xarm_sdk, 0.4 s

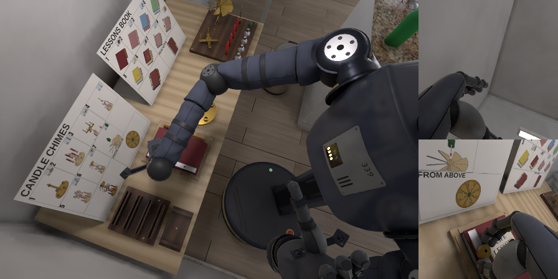R 555 -220 54, 0 0 -100, 7 -100 0, 28, tips 14 25 124, 24 68 125, 6 68 125, -10 42 58, -22 41 52. L 319 83 620, 16 -70 70, -3 -71 -70, 96, tips 15 12 123, 21 -106 124, 4 -106 125, -13 -107 122, -28 -104 102. Camera 462 65 898, -12 -35 -93, -98 20 6
right.set_servo_cartesian([554.9, -220.4, 54.1, 179.8, 0.0, 4.3])
right.set_gripper_position(250)
right.move_thumb(13.9, 24.8, 124.2)
right.move_index(24.0, 67.7, 125.4)
right.move_middle(6.1, 68.4, 125.3)
right.move_ring(-10.3, 41.5, 57.9)
right.move_little(-22.0, 40.7, 52.3)
left.set_servo_cartesian([318.9, 82.6, 620.0, -45.2, -8.0, -174.7])
left.set_gripper_position(850)
left.move_thumb(15.1, 12.0, 123.1)
left.move_index(21.1, -105.6, 124.2)
left.move_middle(4.0, -106.2, 125.3)
left.move_ring(-12.6, -106.9, 121.5)
left.move_little(-28.1, -104.4, 102.2)

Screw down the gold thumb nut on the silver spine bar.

right.set_servo_cartesian([554.9, -220.6, 53.5, 179.8, 0.1, 55.6])
right.set_gripper_position(273)
right.move_thumb(14.2, 23.4, 124.1)
right.move_index(23.9, 69.1, 125.3)
right.move_middle(6.1, 69.7, 125.3)
right.move_ring(-10.3, 40.1, 65.8)
right.move_little(-20.4, 38.0, 58.2)
left.set_servo_cartesian([319.0, 82.2, 619.8, -45.1, -8.0, -174.7])
